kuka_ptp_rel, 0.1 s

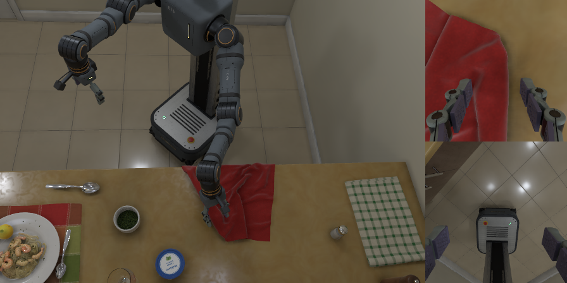R joints 106 -23 10 7 -115 25, 607 27 231, 0 0 -100, 0 -100 0, 106. L joints 54 39 58 5 -97 44, 588 628 47, 16 42 -89, 95 -32 2, 60. Torso joints 634. Camera 918 759 1295, -39 -24 -89, -66 75 8

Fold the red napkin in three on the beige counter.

L: PTP_REL {A1 -0.30, A2 0.03, A3 0.10, A4 0.14, A5 0.15, A6 0.13}
